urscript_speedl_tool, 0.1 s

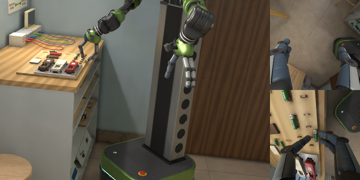R -211 570 2123, -25 97 1, 97 25 -5, 21, tips 0 -20 145, 12 18 147, -12 18 147. L 201 427 1395, -4 99 -12, -47 9 88, 126, tips 0 75 145, 12 -74 147, -12 -74 147. Base. Camera 1413, 3 33 94, 100 -10 0

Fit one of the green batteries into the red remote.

speedl(in_tool([0.000, 0.015, 0.058, 0.00, 0.00, 0.00]), a=5) # right
rq_move(212) # right
set_thumb([0.000, 0.000, 0.000]) # right
set_index([0.000, 0.000, 0.000]) # right
set_middle([0.000, 0.000, 0.000]) # right
speedl(in_tool([0.000, 0.000, 0.000, 0.00, 0.00, 0.00]), a=5) # left
rq_move(0) # left
set_thumb([0.000, 0.000, 0.000]) # left
set_index([0.000, 0.000, 0.000]) # left
set_middle([0.000, 0.000, 0.000]) # left
set_base([0.000, 0.000, 0.00])
